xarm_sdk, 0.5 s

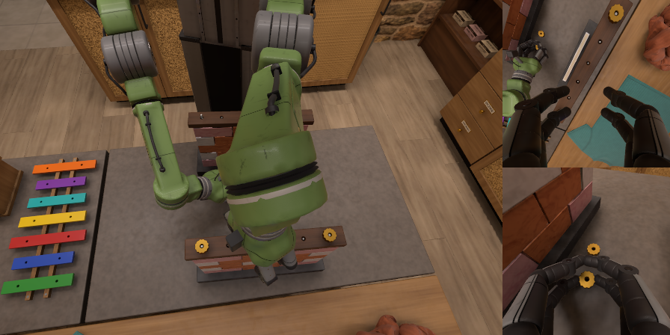R 324 156 32, -49 56 -67, 75 66 0, 0, tips 19 -7 142, 18 3 140, -18 18 146, -18 -17 145. L 560 238 334, 0 0 -100, 71 71 0, 49, tips 18 33 147, 18 -33 147, -18 -32 146, -18 32 146. Base. Camera 660 236 782, -47 -8 -88, -20 98 2
right.set_servo_cartesian([324.1, 156.5, 31.9, 179.8, -48.2, 131.3])
right.set_gripper_position(0)
right.move_thumb(18.8, -7.3, 141.8)
right.move_index(18.4, 2.9, 140.1)
right.move_middle(-18.4, 18.1, 145.8)
right.move_ring(-18.4, -17.0, 145.0)
left.set_servo_cartesian([560.1, 238.0, 333.9, 179.8, 0.0, 134.8])
left.set_gripper_position(332)
left.move_thumb(18.3, 32.6, 146.9)
left.move_index(18.4, -32.7, 146.8)
left.move_middle(-18.4, -31.7, 146.2)
left.move_ring(-18.4, 32.0, 146.2)
base.move(0.0, 0.0, 0.0)

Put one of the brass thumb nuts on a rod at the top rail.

right.set_servo_cartesian([323.6, 157.8, 80.1, 179.9, -48.2, 131.3])
right.move_thumb(18.8, 5.8, 134.7)
right.move_index(18.4, -15.2, 129.0)
right.move_middle(-18.4, -16.9, 126.8)
right.move_ring(-18.4, 16.0, 127.0)
left.set_servo_cartesian([559.8, 237.8, 334.0, 179.8, 0.0, 134.8])
left.set_gripper_position(331)
left.move_index(18.4, -32.6, 146.9)
left.move_middle(-18.4, -31.1, 146.1)
left.move_ring(-18.4, 31.8, 146.2)
